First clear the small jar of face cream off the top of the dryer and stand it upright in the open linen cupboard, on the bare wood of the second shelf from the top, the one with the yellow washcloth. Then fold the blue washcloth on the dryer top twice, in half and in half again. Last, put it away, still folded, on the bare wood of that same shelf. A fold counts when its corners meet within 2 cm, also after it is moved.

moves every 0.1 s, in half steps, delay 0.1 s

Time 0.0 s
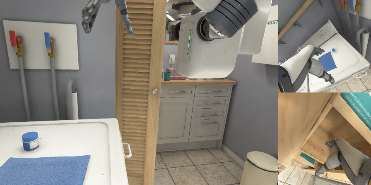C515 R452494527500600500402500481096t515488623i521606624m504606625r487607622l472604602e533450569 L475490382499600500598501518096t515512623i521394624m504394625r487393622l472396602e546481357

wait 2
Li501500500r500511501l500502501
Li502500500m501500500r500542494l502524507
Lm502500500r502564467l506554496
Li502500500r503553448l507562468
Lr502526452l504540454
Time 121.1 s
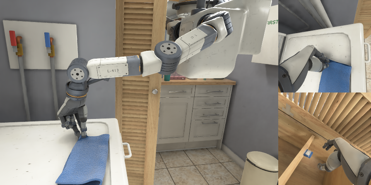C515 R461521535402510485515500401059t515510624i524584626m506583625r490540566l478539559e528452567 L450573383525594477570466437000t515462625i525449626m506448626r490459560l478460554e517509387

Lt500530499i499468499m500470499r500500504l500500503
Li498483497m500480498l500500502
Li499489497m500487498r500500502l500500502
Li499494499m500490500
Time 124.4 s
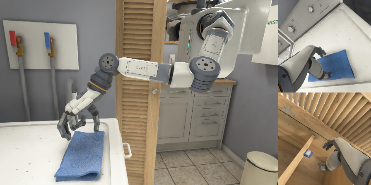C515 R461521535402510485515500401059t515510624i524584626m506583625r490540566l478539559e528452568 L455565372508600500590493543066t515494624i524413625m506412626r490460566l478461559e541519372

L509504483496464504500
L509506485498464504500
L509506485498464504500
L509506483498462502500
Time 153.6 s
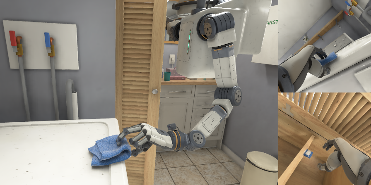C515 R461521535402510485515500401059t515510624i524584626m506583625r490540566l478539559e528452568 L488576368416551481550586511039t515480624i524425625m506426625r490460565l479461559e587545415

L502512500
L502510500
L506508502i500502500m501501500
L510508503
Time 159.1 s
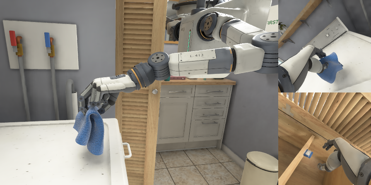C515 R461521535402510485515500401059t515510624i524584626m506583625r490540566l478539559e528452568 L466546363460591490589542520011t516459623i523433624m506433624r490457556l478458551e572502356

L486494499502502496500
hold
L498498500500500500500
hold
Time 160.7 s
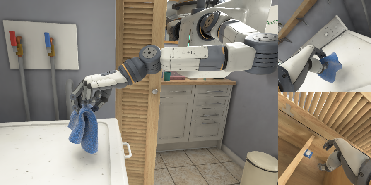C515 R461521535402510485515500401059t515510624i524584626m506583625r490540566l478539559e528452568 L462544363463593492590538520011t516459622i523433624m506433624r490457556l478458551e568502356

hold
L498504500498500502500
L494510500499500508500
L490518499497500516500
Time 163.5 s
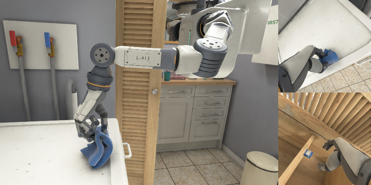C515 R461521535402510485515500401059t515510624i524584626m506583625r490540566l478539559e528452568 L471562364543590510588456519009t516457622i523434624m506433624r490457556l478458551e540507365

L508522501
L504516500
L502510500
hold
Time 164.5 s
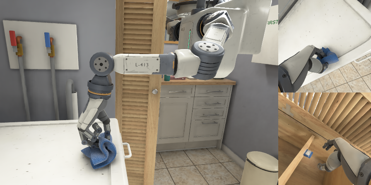C515 R461521535402510485515500401059t515510624i524584626m506583625r490540566l478539559e528452568 L473567365546588510586453519015t516461623i523432625m506431625r490458557l478458552e539508366

Lt499521501i500490501l501502506
Li500495500r500500502
Lr500500502l500500502
Lt500501500r500500502l500500502
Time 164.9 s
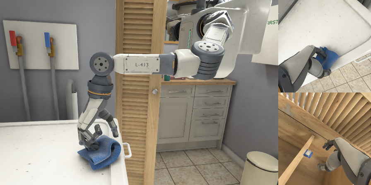C515 R461521535402510485515500401059t515510624i524584626m506583625r490540566l478539559e528452568 L473567365546588510586453519050t515485625i524421626m507421625r490459563l479461558e539508366

Lr500500502l500500501
Lr500500502
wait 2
L502500500
hold
L502500500
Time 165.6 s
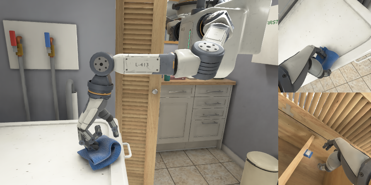C515 R461521535402510485515500401059t515510624i524584626m506583625r490540566l478539559e528452568 L473567365546588510586453519050t515486625i524421625m507421625r490459566l479461560e539508366

L504498502498500504500
L508498503498500506500
L508500501498500506500
L508500501
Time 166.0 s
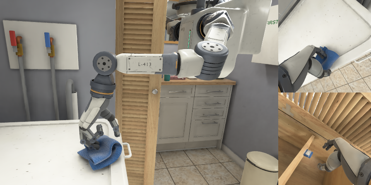C515 R461521535402510485515500401059t515510624i524584626m506583625r490540566l478539559e528452568 L474567365544589509587455519051t515486625i524420625m507421625r490459566l479461560e542508365

L508498501500500504500
L508498501498500506500
L508498501499500508500
L508496501499500508500
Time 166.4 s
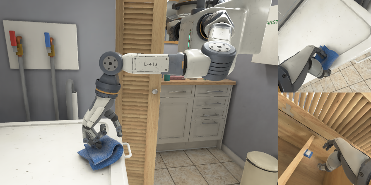C515 R461521535402510485515500401059t515510624i524584626m506583625r490540566l478539559e528452568 L476566365540591509589459520051t515486625i524420625m507421625r490459566l479461560e546508363

L506490502499500508500
L506480502499498510500
L504470502497498514500
L494468500495492514500
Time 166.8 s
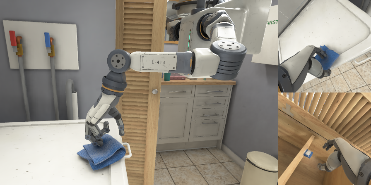C515 R460521535402510485515500401059t515510624i524584626m506583625r490540566l478539559e528452568 L477564366534594508592465521051t515486625i524420625m507421625r490459566l479461560e551507361

L478476498495484514500
L462484497495476514500
L452490496493470513500
L448494496493468513500e465508515
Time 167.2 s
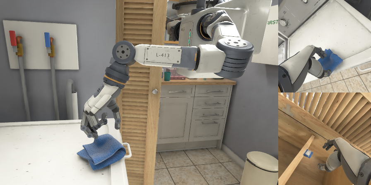C515 R461521535402510485515500401059t515510624i524584626m506583625r490540566l478539559e528452568 L472559365522597507592477532051t515486625i524420625m507421625r490459566l479461560e552506360

L448496496493468515500
L456496496495472512500
L468496497497480508500
L482498497496488504500
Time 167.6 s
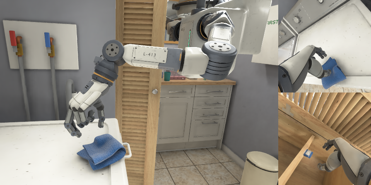C515 R461521535402510485515500401059t515510624i524584626m506583625r490540566l478539559e528452568 L460557364510599507583488555051t515486625i524420625m507421625r490459566l479461560e543509364

L492500499
hold
hold
L500506496504496498500t500495500i500505500m500505500
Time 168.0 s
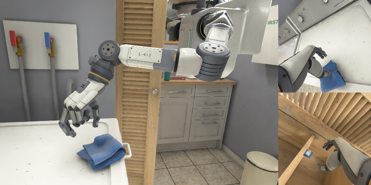C515 R461521535402510485515500401059t515510624i524584626m506583625r490540566l478539559e528452568 L458557364509599506581489558051t515486625i524420625m507421625r490459566l479461560e542509365

L499514492506490494500
L495524488509484489500i500505500
L493532485513480487500t500495500i500502500
L495534482513478487500t500500499i501500500
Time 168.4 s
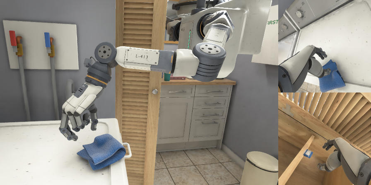C515 R461521535402510485515500401059t515510624i524584626m506583625r490540566l478539559e528452568 L458561362514598513574481564041t515481625i524425625m507425625r490459566l479461560e537510368

L495534484511480487500t500500499i500501500
L497532490507486491500t500501500i500501500
L500528496504492496500i499500500
L500526498
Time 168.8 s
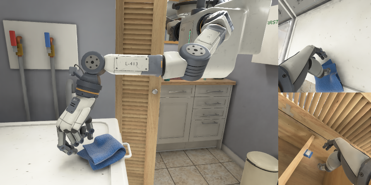C515 R461521535402510485515500401059t515510624i524584626m506583625r490540566l478539559e528452568 L457568360519596522564471571040t515481624i524426625m507426625r490459566l479461560e532510372

L500526500
L500520500
L500512500i501500500
L500506500
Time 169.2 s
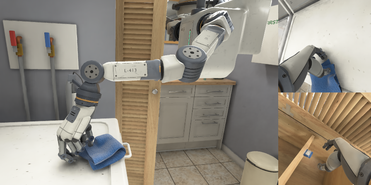C515 R461521535402510485515500401059t515510624i524584626m506583625r490540566l478539559e528452568 L457573360520595523563470572040t515481624i523426625m507426625r490459566l479461560e531512374

hold
hold
L500500502502500498500t500495500i500505500m500505500
L502500502504500498500
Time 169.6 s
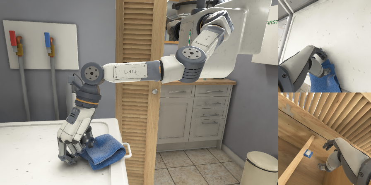C515 R461521535402510485515500401059t515510624i524584626m506583625r490540566l478539559e528452568 L457574360520595523563470572040t515481624i524426625m507426625r490459566l479461560e531512374

L502500502504500498500t500495500i500505500m500505500
L504500502504500496500t500495500i500505500m500505500
L502496506498500500500i500505500m500505500
L504494506493500507500t500495500i500505500m500505500
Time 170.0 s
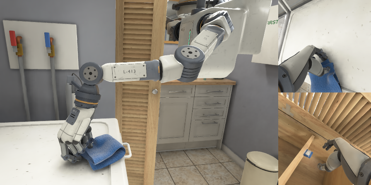C515 R461521535402510485515500401059t515510624i524584626m506583625r490540566l478539559e528452568 L458573360522594525562467571028t515475625i524432625m507432625r490459566l479461560e530512374

L506496504489500509500t500495500i500505500m500505500
L506496506487500511500t500495500i500505500m500505500
L505496508487500513500t500495500i500505500m500506500
L507494507487500513500t500494500i500506500m500506500
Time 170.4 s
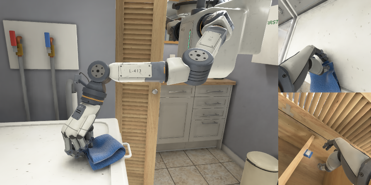C515 R461521535402510485515500401059t515510624i524584626m506583625r490540566l478539559e528452568 L459572361515598516564478573018t515470625i524438626m507437626r490459566l479461560e536513372

L506496506489500511500t500493499i500506500m500507499
L504496506491500509500t500493499i499506499m500507499
L502496504493500507500t500493499i499507499m500506499
L502496504494500504500i499507500m499506500
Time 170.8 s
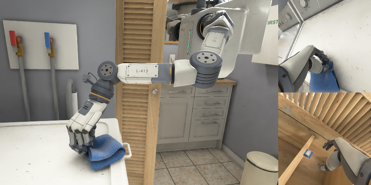C515 R461521535402510485515500401059t515510624i524584626m506583625r490540566l478539559e528452568 L460571362507599508566489575007t514466625i524444626m507444626r490459566l479461560e541515369

L502496502t501495500m499507500
Lt501498499i500507498m499507499
L500498500t501495499i499505499m500504498
Lt502488497i499506498m500506497r500500499l500500499
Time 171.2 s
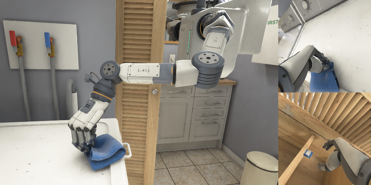C515 R461521535402510485515500401059t515510624i524584626m506583625r490540566l478539559e528452568 L460571363505600506566492575004t514467626i524450626m506448627r490459566l479461560e542515369

Lt502483496i498506498m500507496r500500497l501500497
Lt502482495i498508497m499508496
Lr500500497
Li497508497m498509495r500500497l501500498
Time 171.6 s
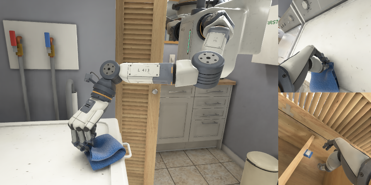C515 R461521535402510485515500401059t515510624i524584626m506583625r490540566l478539559e528452568 L460570363505600506566492575001t514465626i525451626m507447627r490460563l479461557e542515369

L500496500502502498500l500500498
L502492502r500500497l500500498
L502484504506502496500r500500497l500500498
L505478508507506493500t503483495l500499498
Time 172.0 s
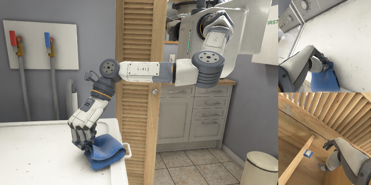C515 R461521535402510485515500401059t515510624i524584626m506583625r490540566l478539559e528452568 L460569363507599508566490574001t513465625i524451625m506448627r490460560l479461555e542514368

L505480512509508491500r500499497l500499498
L507484517511510489500l500499498
L508490521513512487500
L508494521513512485500r499499499l500499499
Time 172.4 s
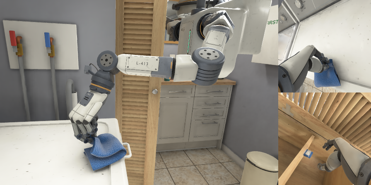C515 R461521535402510485515500401059t515510624i524584626m506583625r490540566l478539559e528452568 L462565367516597515571478567001t513465626i524451625m505448626r491459557l479460552e540512368

L505504516513510485500
L501510508513510487500r499499499l500499499
L496518502511508487500r500498499
L492520499509504487500
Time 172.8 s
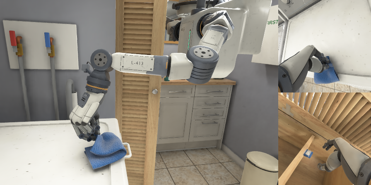C515 R461521535402510485515500401059t515510624i524584626m506583625r490540566l478539559e528452568 L463567369528593523572464559000t514465626i524451625m505448626r490458556l478458551e536512370

L494518498507502489500
L496512498506502494500
hold
Lm500508496
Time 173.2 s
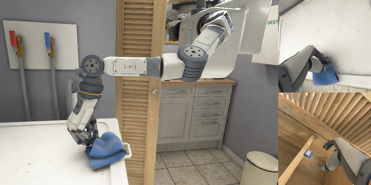C515 R461521535402510485515500401059t515510624i524584626m506583625r490540566l478539559e528452568 L462570369533590526571457556000t514465626i524451625m505448626r490457556l478458551e532511373

hold
hold
L500504496502502498500
L498506494506502494500t502491497i499500500m500501498r500501502l500501501
L493506493507504491500t501505499i501486502m501487500r500502505l501502505
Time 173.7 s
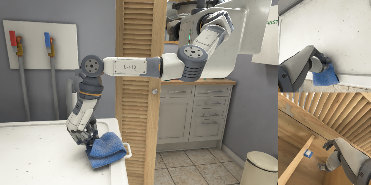C515 R461521535402510485515500401059t515510624i524584626m506583625r490540566l478539559e528452568 L462570369534590526571457556000t514465626i524451625m506448626r490457556l478458551e532511373

L494508494506504494500t501514499i500476500m500479499r500504507l501502508
L496506494500502500500t501517499i500480499m500479499r500502508
L498502496494502506500i499484497m500487499r500501505
L498500496493500511500t500506500i500492499m500495500r500499503l500500502
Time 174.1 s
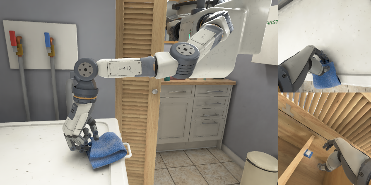C515 R460521535402510485515500401059t515510624i524584626m506583625r490540566l478539559e528452568 L461571368538588529570452553029t515475625i524433627m506430625r490460563l479461558e527510376

L498500496491500511500t500501500
L498500496491500513500i500499500r500500501
L496500498491500513500m500501500e523502484
L496498498491500513500
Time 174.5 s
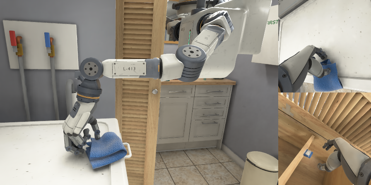C515 R460521535402510485515500401059t515510624i524584626m506583625r490540566l478539559e528452568 L460571367531592523574462555041t515481624i524425626m506425625r490459566l479461560e532512373

L498498498491500511500
L498500498493500511500
L496498498493500511500
L498496496493500509500
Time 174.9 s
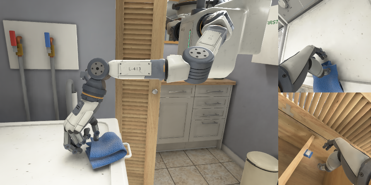C515 R461521535402510485515500401059t515510624i524584626m506583625r490540566l478539559e528452568 L459571366522596517577472557040t515481624i524425625m506426625r490460566l479461560e536512371

L498492498494500506500
L496488500498502504500
L494482498498506502500
L494472498500510502500
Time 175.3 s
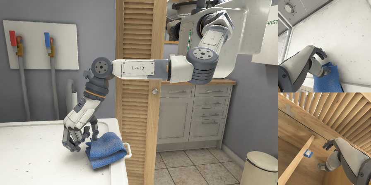C515 R461521535402510485515500401059t515510624i524584626m506583625r490540566l478539559e528452568 L458569366517598512579479557040t515481624i524425625m506426625r490460566l479461560e538512369

L494466500500510500500
L494468502500510500500
L494474502500510500500
L498484502
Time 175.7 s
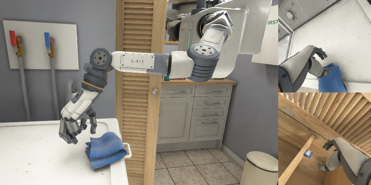C515 R461521535402510485515500401059t515510624i524584626m506583625r490540566l478539559e528452568 L457562366518598511583479551040t515481624i524425625m506426625r490460566l479461560e537510368

hold
hold
L500502498
hold
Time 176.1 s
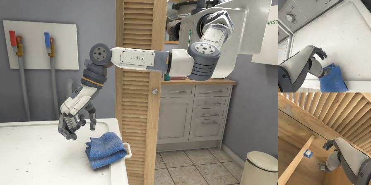C515 R461521535402510485515500401059t515510624i524584626m506583625r490540566l478539559e528452568 L457561366518598511584479550040t515481624i524425625m506426625r490460566l479461560e537509368

L500500500500502500500
L500500502500506500500t500495500i500502500m500502500r500500499l500500499
L498500504500510498500t500497500i500503500m500503500r499500500l501500500
L498502506500520496500t500496500i500502500m500502500r500500499
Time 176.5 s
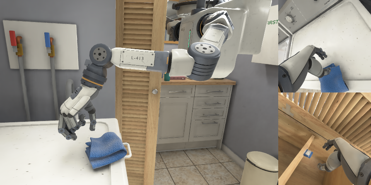C515 R461521535402510485515500401059t515510624i524584626m506583625r490540566l478539559e528452568 L457561366518598510586479547038t515479624i524426625m506427625r490460566l479461559e537509368

L499504510502528494500t499500500i500502500m500501500r500500501
L501504512501534492500t500496500m500502500r501500500
L501502512500536494500t500501500m500501500r500500501
L501502512500536494500
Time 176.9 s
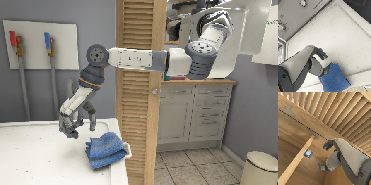C515 R461521535402510485515500401059t515510624i524584626m506583625r490540566l478539559e528452568 L457562368525597504593474525032t515476624i524429625m506429625r491460566l479461560e535509369

L501504512499534492500t500502500m500499500
L501504512501534492500
L499502512502534494500
L501502512500536494500
